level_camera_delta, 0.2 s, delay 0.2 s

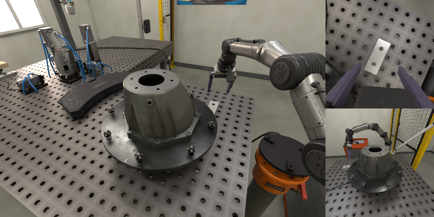R 256 415 688, 3 96 29, 99 0 -12, 80. Camera 568, -2 60 80, 100 4 0

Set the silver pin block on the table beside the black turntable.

R492577535505508499500
